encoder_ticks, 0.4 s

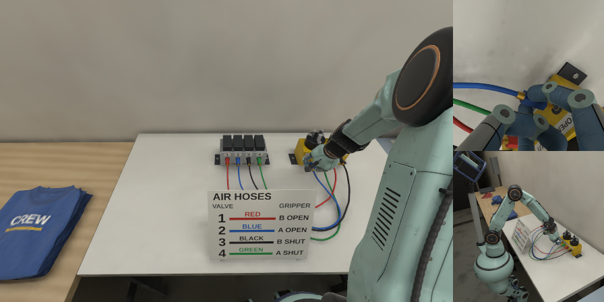R joints 32 24 116 31 20 -50, 430 -245 61, 29 -5 -95, 94 -15 30, 19, tips 0 28 100, 11 1 141, -13 3 142. Torso joints 281. Base. Camera 49 193 670, 66 -15 -74, -22 -98 0
2411,2326,3366,2403,2273,1475,19,0,28,100,11,1,141,-13,3,142,281,0,0,2048

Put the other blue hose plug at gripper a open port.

2400,2336,3355,2370,2262,1549,4,0,28,101,-6,0,131,5,0,132,281,0,0,2048
